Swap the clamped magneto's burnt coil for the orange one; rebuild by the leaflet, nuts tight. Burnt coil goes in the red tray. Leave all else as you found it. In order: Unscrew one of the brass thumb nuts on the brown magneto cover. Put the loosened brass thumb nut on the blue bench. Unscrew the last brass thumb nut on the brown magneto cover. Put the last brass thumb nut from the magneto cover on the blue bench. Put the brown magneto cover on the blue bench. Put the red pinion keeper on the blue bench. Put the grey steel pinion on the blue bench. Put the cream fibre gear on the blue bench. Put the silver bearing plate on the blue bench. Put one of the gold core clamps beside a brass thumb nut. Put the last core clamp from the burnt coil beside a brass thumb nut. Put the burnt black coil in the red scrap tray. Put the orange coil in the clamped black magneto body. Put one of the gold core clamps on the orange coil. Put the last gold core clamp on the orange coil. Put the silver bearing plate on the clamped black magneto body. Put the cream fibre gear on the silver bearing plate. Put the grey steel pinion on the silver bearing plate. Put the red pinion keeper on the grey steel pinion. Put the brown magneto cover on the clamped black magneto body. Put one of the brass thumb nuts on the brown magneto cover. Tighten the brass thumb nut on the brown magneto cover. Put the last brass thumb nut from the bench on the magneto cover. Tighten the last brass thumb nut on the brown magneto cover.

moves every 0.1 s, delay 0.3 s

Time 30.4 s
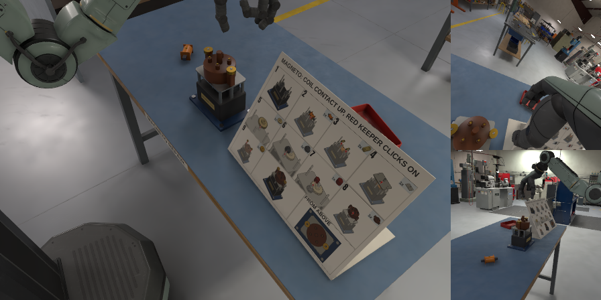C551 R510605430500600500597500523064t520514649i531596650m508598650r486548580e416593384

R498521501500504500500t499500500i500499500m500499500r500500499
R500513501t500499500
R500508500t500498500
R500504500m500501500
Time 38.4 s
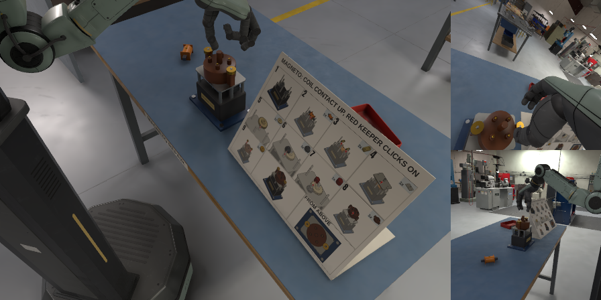C551 R503624440500600500599500511054t519519648i531592650m508593650r486548579e398600406

R503500489499502500500 B503500509
R503500490 B502500508
R503499492500502500500 B502500507
R502500492 B502500505
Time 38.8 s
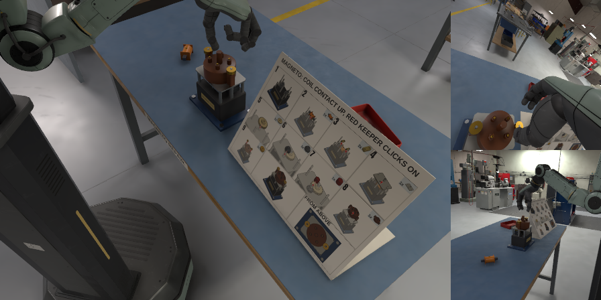C551 R503624439500600500599500510054t519519648i531592650m508593650r486548579e398600407

R502500493500501499500 B501500504
R502500494500501499500 B501500504
R501500495500501500500
R501500497 B500500502
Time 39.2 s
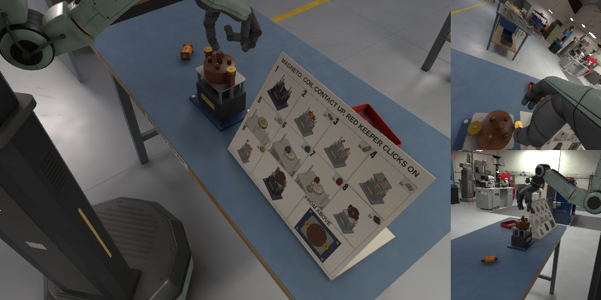C551 R503624439499600500600500510054t519519648i531592650m508593650r486548579e398600408

R501500498499501500500
R501500498
R501500498
hold
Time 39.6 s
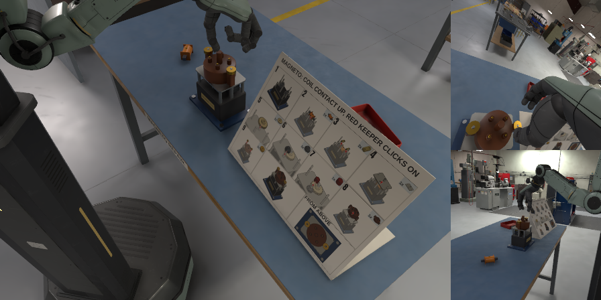C551 R503624438500600500600500509054t519519648i531592650m508593650r486548579e397600409

hold
hold
R494507494
R489516489
R491526491
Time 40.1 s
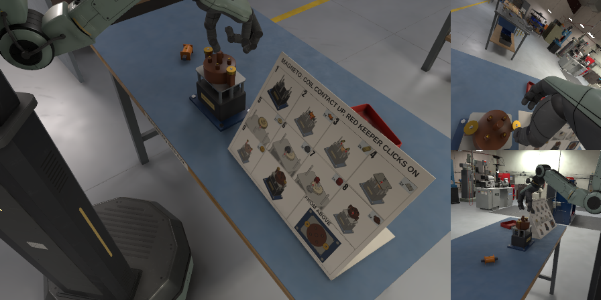C551 R504625437500600500600500509054t519519648i531592650m508593650r486548579e398600409

R496530496501501500500
R499525499
R500515500
R500506500
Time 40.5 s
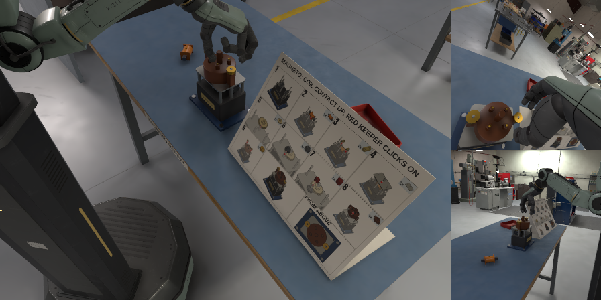C551 R501631434500600500600500509054t519519648i531592650m508593650r486548579e392601407

R500502500
hold
hold
hold
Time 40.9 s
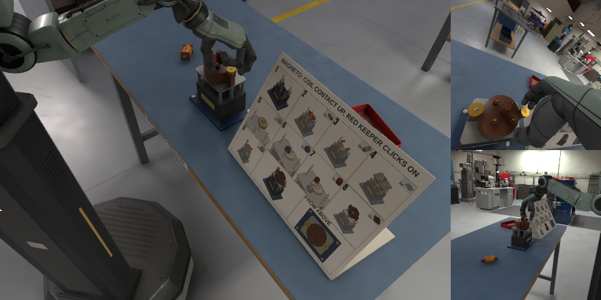C551 R500639434500600500600500508054t519519648i531592650m508593650r486548579e389601406

R500500500
hold
hold
R496500487
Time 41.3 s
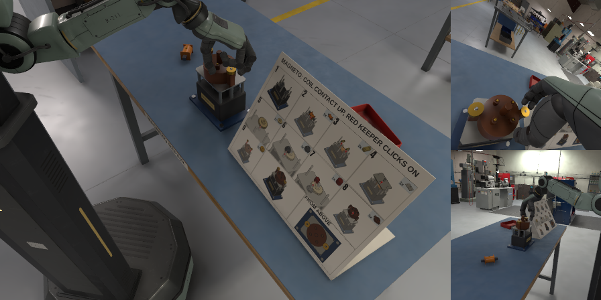C551 R500639434500600500600500508054t519519648i531592650m508593650r486548579e389601406

R492500478
R488500495
R486500518499500500500
R492501530i500493499
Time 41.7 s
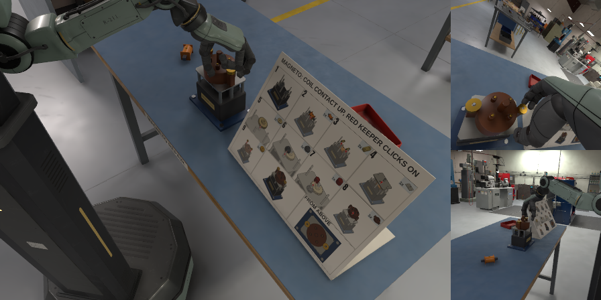C551 R500639432500600500600500508054t519519648i531593650m508593650r486548579e388601406

R500502529i500487499
R506502510i500490499m502493499
R510500487i500499500m501491499
R504500472i500502500m500493499
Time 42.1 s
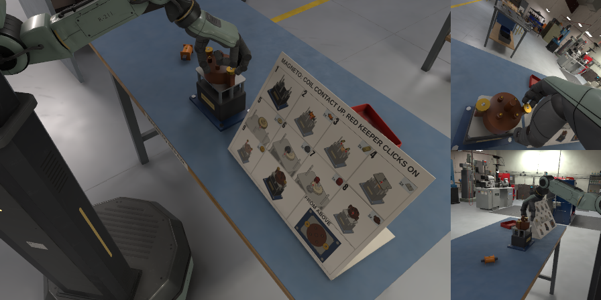C551 R497639436501600499600499507059t519519648i531594650m507601651r486548579e386601405

R496499472
R489500493m500501500
R486500518i499497500
R492500531i500494500
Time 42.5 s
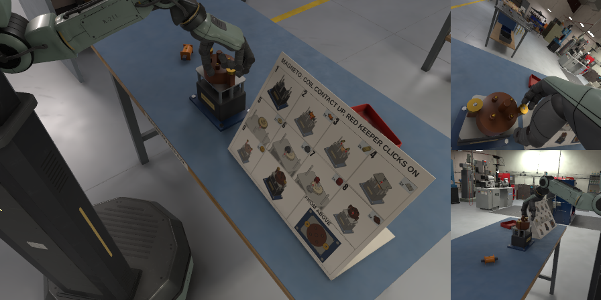C551 R499639430500600500600500508054t520519648i531594650m508591649r486548579e388601406

R500501530i501487500
R506502511i500489500
R509501487i500499500m501491499
R504500473i500502500m500493499
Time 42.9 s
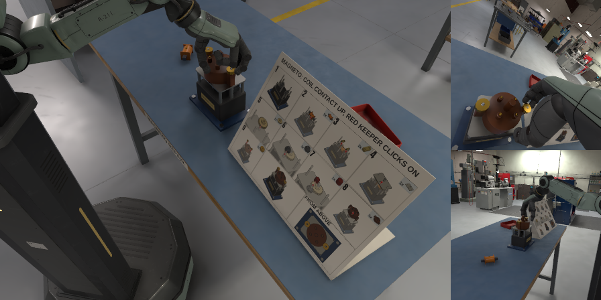C551 R497639436501600499600499507059t520519648i530595650m507600651r486548579e386601405

R496499472i500503500
R489500493m500501500
R486500518
R492500532i500493500
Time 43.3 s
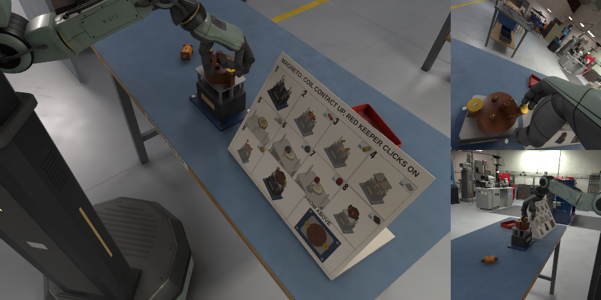C551 R500639432500600500600500508054t520519648i531593650m508591650r486548579e388601406

R500501531i501487499
R506501511i500489499
R510500487i500499500m501491499
R504500473i500502500m500493499
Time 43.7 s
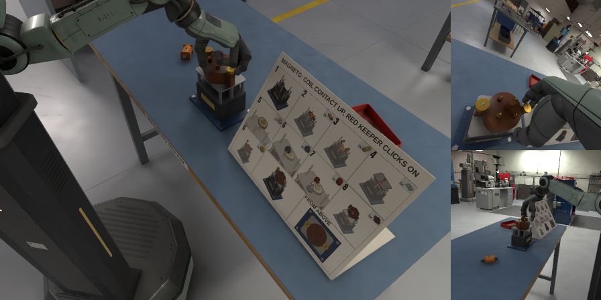C551 R497639436501600499600499507059t520519648i531595650m507601651r486548579e386601405

R496500472
R489500494m500501500
R486500519i499497500
R492500532i500493500
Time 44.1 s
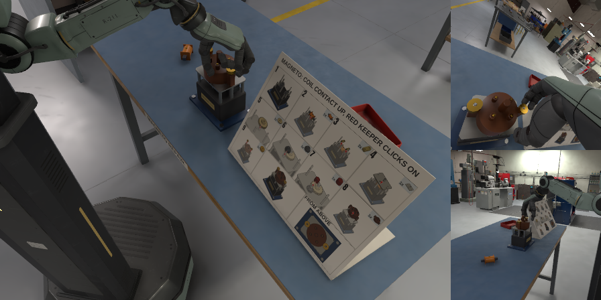C551 R499639430500600500600500508054t520519648i531595650m508591649r486548579e388601406

R500501530i500487500
R506501510i500489500
R510500486i500499500m501491499
R504500473i500502500m500493499
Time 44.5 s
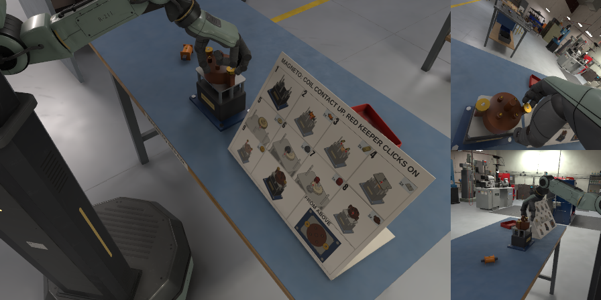C551 R497639436501600499600499507059t520519648i531595650m507601651r486548579e386601405

R495499473i500503500
R489499494m500501500
R486500518
R492501532i500493499
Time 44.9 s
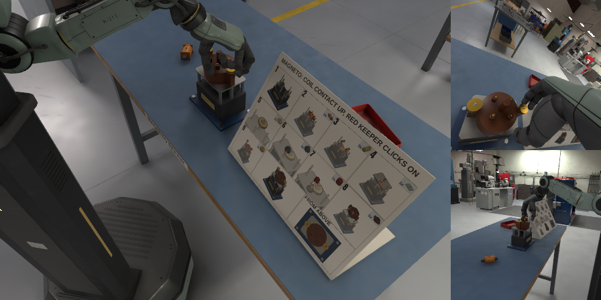C551 R500639432500600500600500508054t520519648i531593650m508592650r486548579e388601406

R500501531i501486499
R506501511i500489499
R510500487i500499500m501491499
R504500473i500502500m500493499
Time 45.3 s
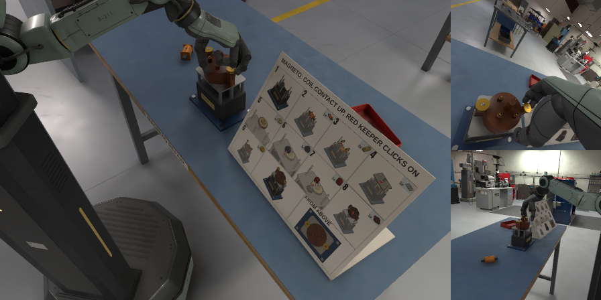C551 R497639436501600499600499507059t520519648i531595650m507601651r486548579e386601405

R495499472i500503501
R489500494m499500500
R486500518m500502500
R492500532i500493499
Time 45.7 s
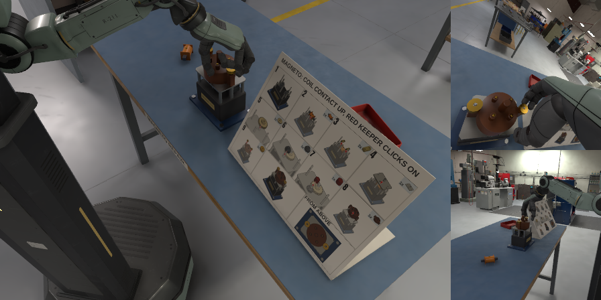C551 R499639430500600500600500508054t520519648i531595650m509591649r486548579e388601406

R500501531i500486499
R506501511i499489499
R509500487i500499500m501491499
R504500473i500502500m500493499
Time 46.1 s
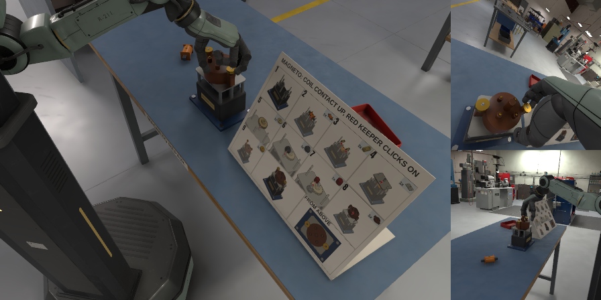C551 R497638436501600499600499507059t520519648i531595650m507601650r486548579e386601405

R496500473
R489500494m500500501
R486500518i500496500m500502500
R492500531m500502500
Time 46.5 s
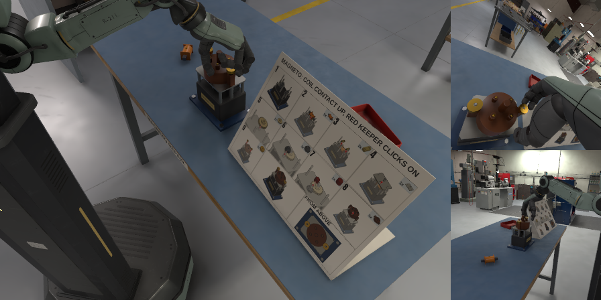C551 R499639430500600500600500508054t520519648i531595650m508591649r486548579e388601406

R500501530i501487500
R506501511i499489500
R509500487i500498500m501491499
R504499473i500502500m500493499
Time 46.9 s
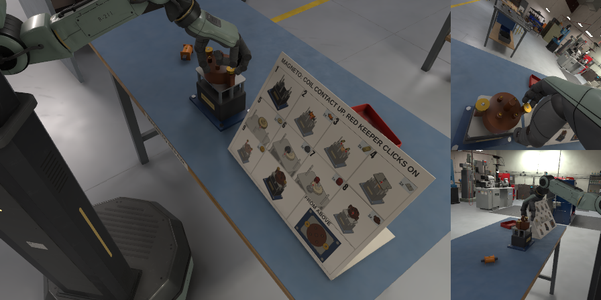C551 R497638436501600499600499507059t520519648i531595650m507601650r486548579e386601405

R496499473
R489500494i499500500m499500500
R486500518i499497500m500502501
R492500532i500493499
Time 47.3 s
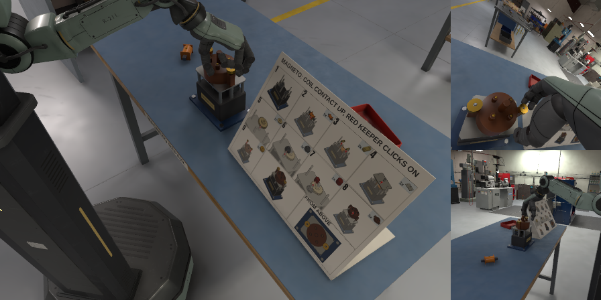C551 R499638430500600500600500508054t520519648i532595650m508591649r486548579e388601406

R500501530i500486499
R506502511i500489499m502494499
R509501487i500499500m501491498
R504499473i500502500m500493498
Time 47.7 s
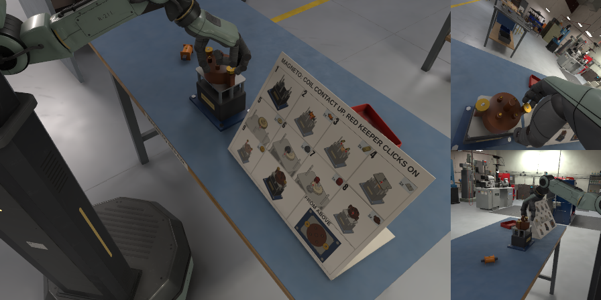C551 R497638436501600499600499507059t520519648i531595650m507601651r486548579e386601405

R496499473i500503501
R488500494m500500501
R486500518m500502501
R492500532i500493499
